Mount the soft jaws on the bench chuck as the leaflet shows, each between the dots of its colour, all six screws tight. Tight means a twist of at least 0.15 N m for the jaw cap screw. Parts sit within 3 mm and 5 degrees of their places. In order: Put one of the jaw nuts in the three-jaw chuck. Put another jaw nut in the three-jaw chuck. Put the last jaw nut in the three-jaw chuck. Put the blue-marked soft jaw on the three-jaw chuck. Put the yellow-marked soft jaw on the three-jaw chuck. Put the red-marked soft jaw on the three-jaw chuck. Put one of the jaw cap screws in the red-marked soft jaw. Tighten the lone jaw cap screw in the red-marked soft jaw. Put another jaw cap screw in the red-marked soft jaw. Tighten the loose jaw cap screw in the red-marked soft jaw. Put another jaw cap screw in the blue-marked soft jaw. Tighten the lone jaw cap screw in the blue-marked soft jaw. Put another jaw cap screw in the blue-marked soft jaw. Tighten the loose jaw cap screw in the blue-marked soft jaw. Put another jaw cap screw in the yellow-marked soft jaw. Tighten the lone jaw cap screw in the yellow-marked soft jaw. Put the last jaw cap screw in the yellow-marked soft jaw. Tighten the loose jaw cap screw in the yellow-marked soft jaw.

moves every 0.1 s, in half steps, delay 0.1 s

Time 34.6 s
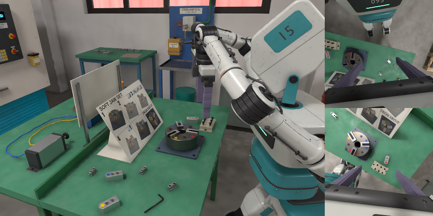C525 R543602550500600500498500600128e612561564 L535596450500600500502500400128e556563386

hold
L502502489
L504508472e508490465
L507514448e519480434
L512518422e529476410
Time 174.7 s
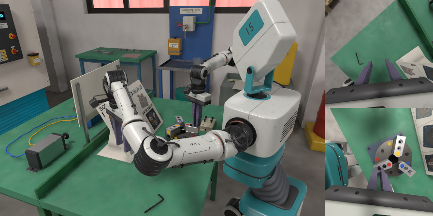C525 R538643503500600500438500579011e591571557 L460628435500600500437500578050e492593375

R501500498500546500500e506482490
R502500494500586500500
R502500494500604500500e512464477
R500500493500608500500
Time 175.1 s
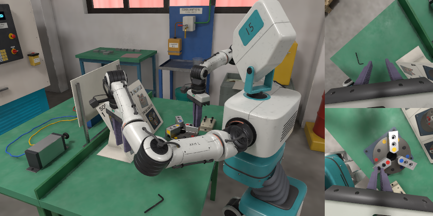C525 R539643502500600500468500595011e592568555 L460628435500600500437500578050e492593375

R498500492500610500500e509462470
R497500493500610500500
R496500495500608500500e511462464
R493500496500608500500
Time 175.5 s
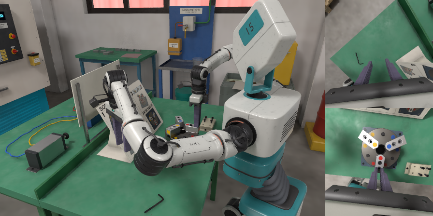C525 R538643501500600500548500588011e594560549 L460628435500600500437500578050e492593375

R493500496500610500500e510466459
R494500498500602500515e508468458
R496500500502562501511
R499500502502522501500
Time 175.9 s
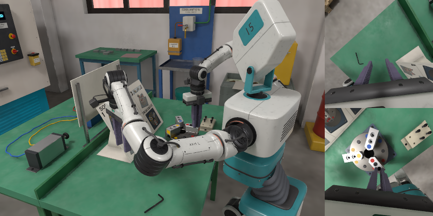C525 R537643500500600499596500527011e596553540 L460628435500600500437500578050e492593375

hold
hold
hold
R500500500500492500500
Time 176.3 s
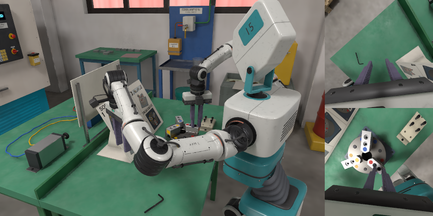C525 R537643500500600500599500517022e597552539 L460628435500600500437500578050e492593375

R503500499500450500500
R506500502500406500500e491528537
R506500506500388500500
R506500506500386500500e490538538
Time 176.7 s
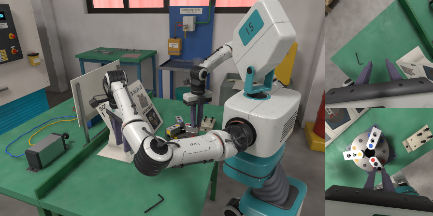C525 R538643500500600500580500560022e595557546 L460628435500600500437500578050e492593375

R506502506500384500500e490538534
R503500507500384500500e488538533
R500500507500384500500
R499500509500388500500e487538525
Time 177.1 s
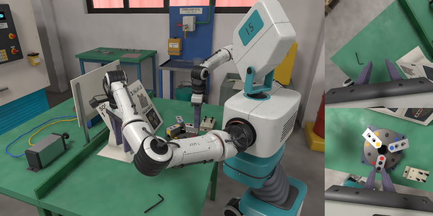C525 R539643502500600500505500600022e593566554 L460628435500600500437500578050e492593375

R497500508500400500500e489530517
R498500503502418501478
R499500502502452501500
hold
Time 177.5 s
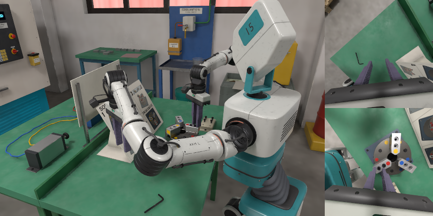C525 R538643503500600500444500583022e591570556 L460628435500600500437500578050e492593375

R500500500500498500500
R500500500500508500500
R501500498500546500500
R503500495500586500500e509470482
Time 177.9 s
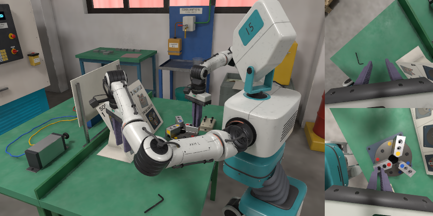C525 R538643503500600500440500580011e591571557 L460628435500600500437500578050e492593375

R502500494501606498500
R500500493501610498500e511462471
R500500493500608500500
R497500493500608500500e512462470
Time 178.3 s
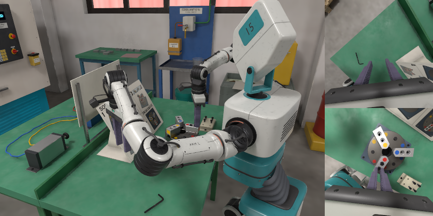C525 R539643501500600500509500600010e593564552 L460628435500600500437500578050e492593375

R496500495500608500500
R496500495500610500500e510464462
R495500497502610501500
R494500498502600501515
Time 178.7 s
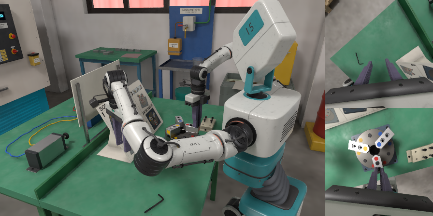C525 R538643500500600499579500561010e595556545 L460628435500600500437500578050e492593375

R496500500500562500511e506480473
R497500501500522500500
R500500500
R500500500500492500500
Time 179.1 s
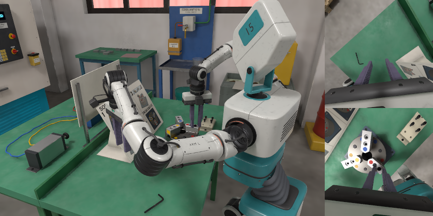C525 R537643500500600500599500517021e596552539 L460628435500600500437500578050e492593375

R504500500500450500500
R506500502500408500500
R506500506500388500500e490532541
R506500506500384500500e491532537
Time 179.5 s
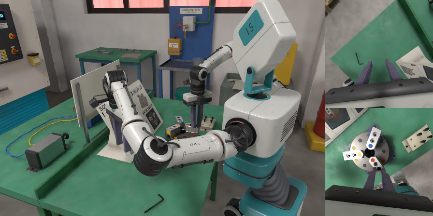C525 R538643500500600500586500551021e595556544 L460628435500600500437500578050e492593375

R506500506500384500500e491536537
R503500507500384500500e490540534
R500500507500384500500
R499500509500388500500e488538526
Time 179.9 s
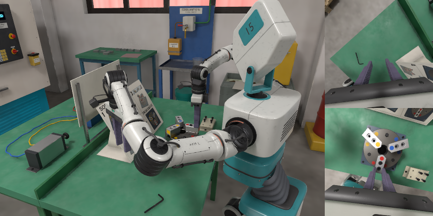C525 R539643501500600500516500599021e593563552 L460628435500600500437500578050e492593375

R497500508500400500500e491530518
R497500505500418500478e491524513
R499500502500452500500
R500500500502484501500
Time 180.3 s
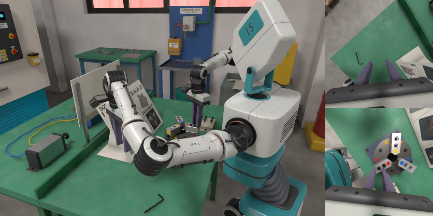C525 R538643503500600500444501583021e591571557 L460628435500600500437500578050e492593375

R500500500502498501500
R500500500500508500500
R501500498500546500500
R503500495500588500500e509470482
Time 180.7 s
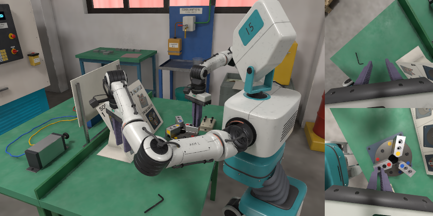C525 R538643503500600500440500580010e591571557 L460628435500600500437500578050e492593375

R502500494500606500500
R500500493500608500500e510464473
R500500493500608500500
R497500493500608500500e509462468
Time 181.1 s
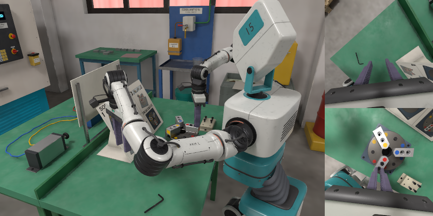C525 R539643501500600500508500600010e593564552 L460628435500600500437500578050e492593375

R496500495501610498500
R496500495500610500500e509464460
R495500497500608500500
R494500498500600500500e509470460
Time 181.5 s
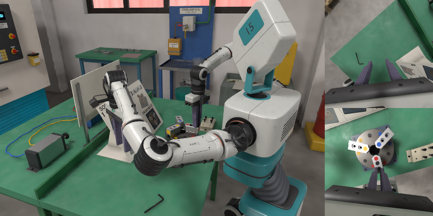C525 R538643500500600500579500561010e595556545 L460628435500600500437500578050e492593375

R496500500500564500500
hold
hold
hold
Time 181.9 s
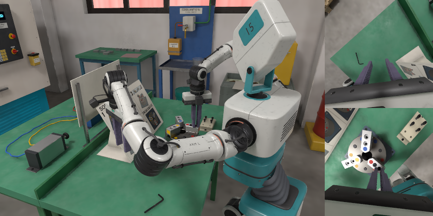C525 R537643500500600499599500517010e596552540 L460628435500600500437500578050e492593375

R500500500502500501515
R500500500502500501512
hold
hold
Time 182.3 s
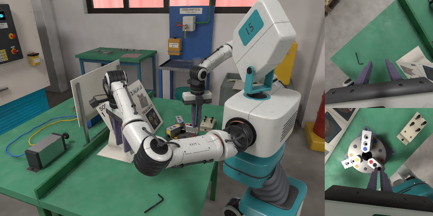C525 R537643500500600500599500517019e596552540 L460628435500600500437500578050e492593375

hold
R500500500
R502500501500474500500
R505500503500428500500
R507500504500396500500e490532538
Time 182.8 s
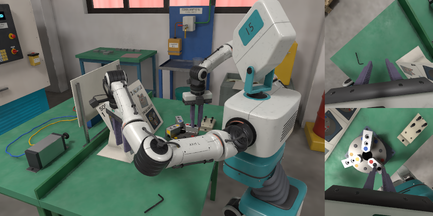C525 R537643500500600500597500525022e596553541 L460628435500600500437500578050e492593375

R506500506500386500500e489534536
R506500506501384498500e489538536
R505502508501384498500e487540535
R502502508500384500500e487538532
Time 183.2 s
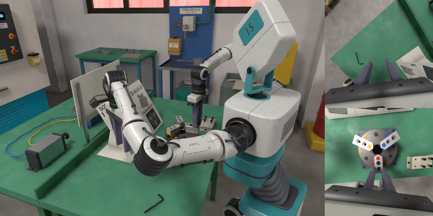C525 R538643501500600500547500588022e594560549 L460628435500600500437500578050e492594375

R500500507500384500500
R498500506500392500500e489536521
R497500505500406500500
R498500503500434500477
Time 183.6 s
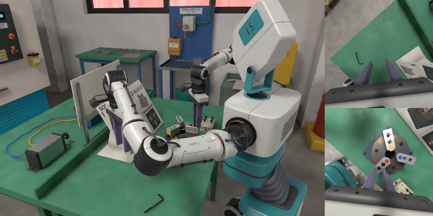C525 R538643502500600500464500593022e591569556 L460628435500600500437500578050e492593375

R499500502500470500500
hold
R500500500
hold
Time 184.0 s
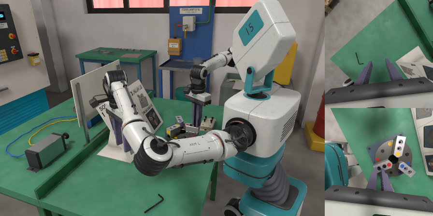C525 R538643503500600500438500579011e590572557 L460628435500600500437500578050e492593375

hold
R501502498500526500500
R502502497500568500500e509472487
R503502495500598500500
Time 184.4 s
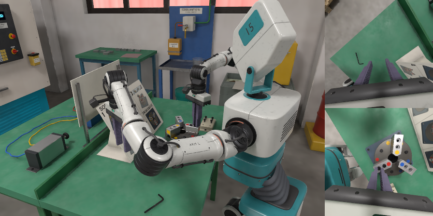C525 R538643502500600500459500591010e591569556 L460628435500600500437500578050e492593375

R502502494501608498500
R500502493501608498500e509464470
R499502494501608498500
R497502493500610500500e510462466
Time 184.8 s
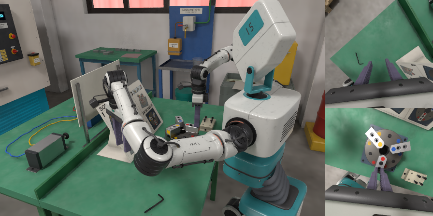C525 R538643501500600500528500596010e593564552 L460628435500600500437500578050e492593375

R496502495500610500500
R495502497500608500500e509464460
R495502497500608500500
R494502498500584500514
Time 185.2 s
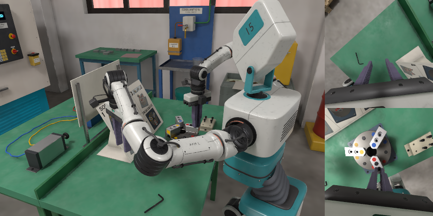C525 R537643500500600499594500535010e596554542 L460628435500600500437500578050e492593375

R497502501501542498512
hold
hold
R500500500
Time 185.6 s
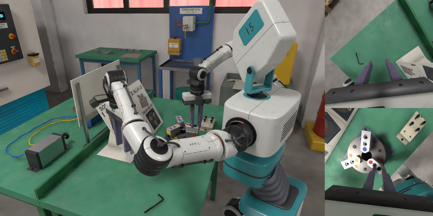C525 R537643500501600500599499516024e596553540 L460628435500600500437500578050e492593375

hold
R502500501500472500500
R504502500500426500500e496518526
R506502502499396502500
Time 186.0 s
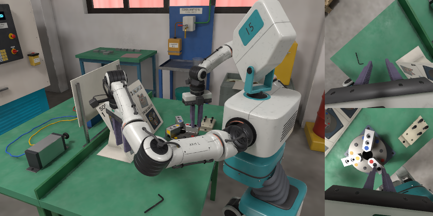C525 R537643500500600500595500532022e595554541 L460628435500600500437500578050e492593375

R507502504500386500500e491536540
R505502508500384500500e491538537
R502504508500384500500e489540536
R502504508500384500500
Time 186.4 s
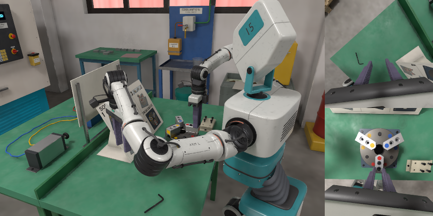C525 R538643501500600500538500593022e594561549 L460628435500600500437500578050e492594375

R500504507500384500500e487540527
R497506508500392500500
R497506505500406500500
R496506502500434500478e490520508
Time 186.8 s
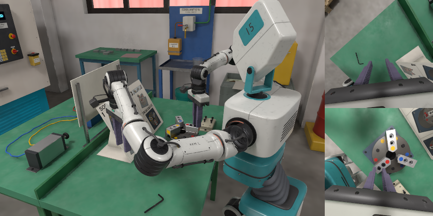C525 R539643503500600500457500590022e591569556 L460628435500600500437500578050e492593375

R497506501500468500500
hold
hold
hold
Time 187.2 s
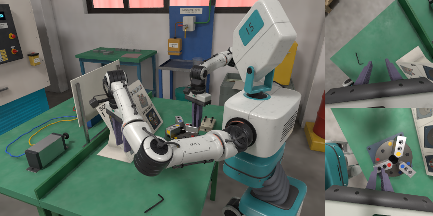C525 R538643503500600500438500578011e590572557 L460628435500600500437500578050e492593375

hold
R501506498500526500500
R502506497500570500500
R502506494501600498500e508468479
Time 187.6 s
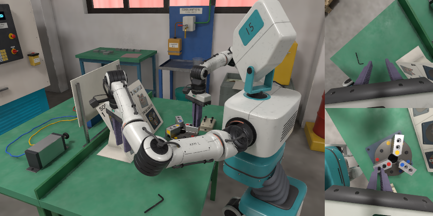C525 R538643503500600500449500586011e591571557 L460628435500600500437500578050e492593375

R502506494501610498500
R500506493500612500500e510462473
R498506492500612500500
R497506493500612500500e508462465
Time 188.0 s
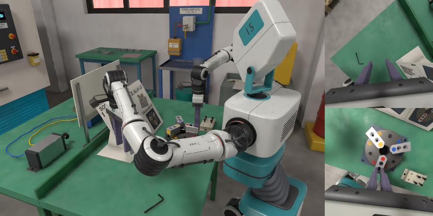C525 R538643501500600500537500593011e593562551 L460628435500600500437500578050e492593375

R496506495500612500500
R495506497500612500500e509466460
R493506496500612500500
R494506498500590500500
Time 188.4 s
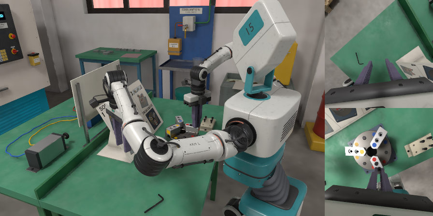C525 R537643500500600500593500537011e595555543 L460628435500600500437500578050e492594375

R497506501500546500500
Re501492491
hold
R500506500500504500500
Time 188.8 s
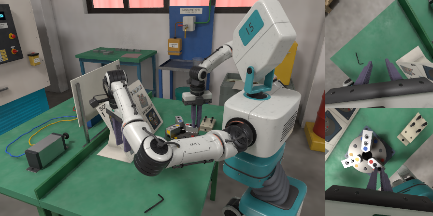C525 R537643500500600500598500519012e596553541 L460628435500600500437500578050e492593375

hold
hold
R500500500500500500500
hold
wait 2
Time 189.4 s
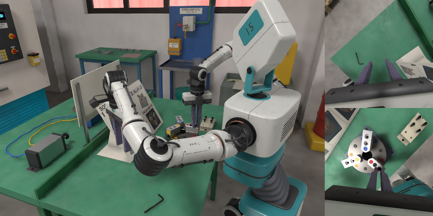C525 R537643500500600500598500519012e596553541 L460628435500600500437500578050e492593375

R500500500500500500500
hold
hold
hold
R500500500500500500515
R500500500500500500512
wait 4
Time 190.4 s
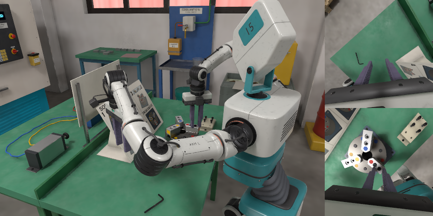C525 R537643500500600500598500519025e596553541 L460628435500600500437500578050e492593375

hold
hold
R501486503500504500500
R502474511500500500500
R516470539500476500500
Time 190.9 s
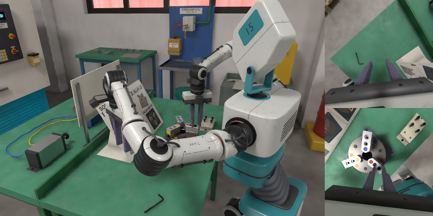C525 R537641500500600500598500518024e596553541 L460628435500600500437500578050e492593375

R527474569500448500500
R534486588500426500500e550530577
R537500595500412500500e552540578
R535510594501404498500e549548576
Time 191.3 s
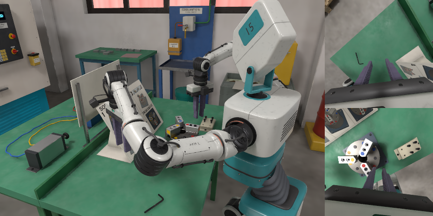C525 R543637516499600500582501558024e605556553 L460628435500600500437500578050e492593375

R533520590501402498500e544552568
R532530584501402498500e543554558
R531536581503402499500e543558551
R531542581503402499500e544560547
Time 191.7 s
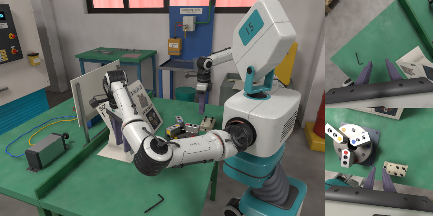C525 R551643537500600500513500599024e618571571 L460628435500600500437500578050e492594375

R529550580500404500500e545558541
R529558578500410500500e544558535
R528564572503420499500e539554527
R521560549503446499500e526542519
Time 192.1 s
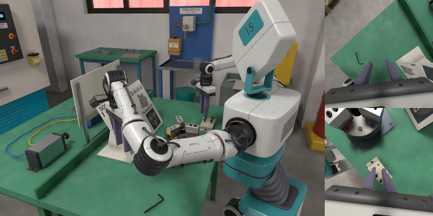C525 R556653552500600499454501589024e626581578 L460628435500600500437500578050e492593375

R510552525502470501500e512528510
R502538511
R501526503500496500476
R500514500
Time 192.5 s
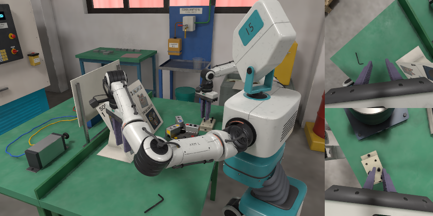C525 R558664558500600500437500577024e630589581 L460628435500600500437500578050e492593375

R500504500
hold
hold
hold
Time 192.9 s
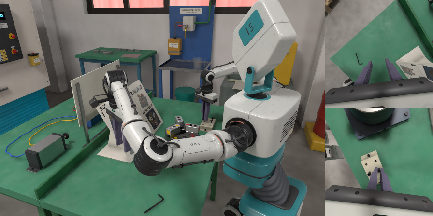C525 R558665558500600500437500577011e630589581 L460628435500600500437500578050e492593375

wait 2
R500482500
R498460499500496500500
R493434493500478500500
R484416485501452498500e483464486
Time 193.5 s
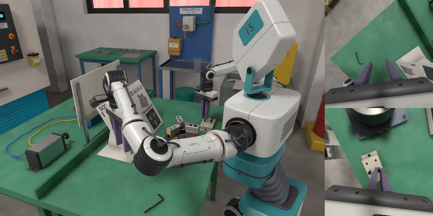C525 R558661558500600500436500577011e630587581 L460628435500600500437500578050e492593375

R471412472501426498500e463464484
R458418461500408500500e450470482
R452432455500402500500e442476480
R451442454500400500500e438482477
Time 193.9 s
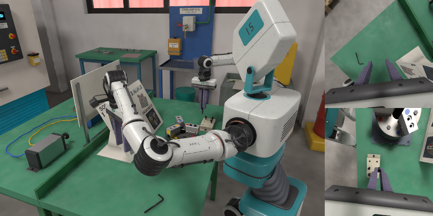C525 R552642552500600500406500535011e623580577 L460628435500600500437500578050e492593375

R449450453500398500500e437488476
R447456452499398502500e435492475
R445464448499400502500e433496471
R442472446499400502500e430498465
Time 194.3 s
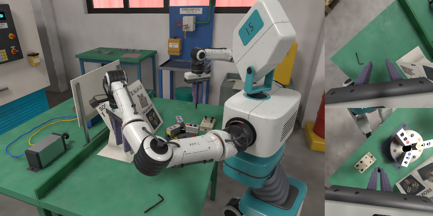C525 R540630540500600500412500452011e605577570 L460628435500600500437500578050e492593375

R438482441500400500500e427502458
R434490436502400501500e424504452
R434502436501410503500e429512452
R439514442499424502500e438516456
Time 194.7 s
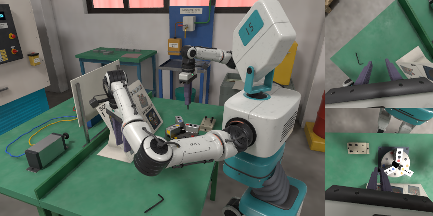C525 R528626529501600500461501408011e592577562 L460628435500600500437500578050e492593375

R458524461499450502500
R479524482499474502500
R492516495499490502500
hold
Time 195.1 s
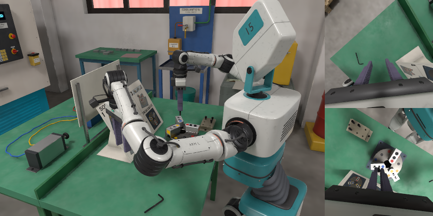C525 R519630519501600500500500400011e582581555 L460628435500600500437500578050e492593375

hold
hold
R502500501
R502504501
R501508498
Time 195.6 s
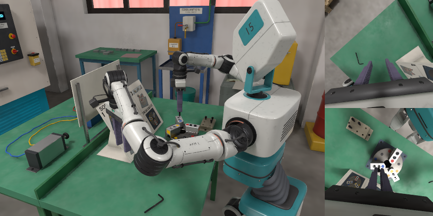C525 R518631519500600500501500400011e582581555 L460628435500600500437500578050e492593375

R500512500
R500512500
R500510500
R500510500
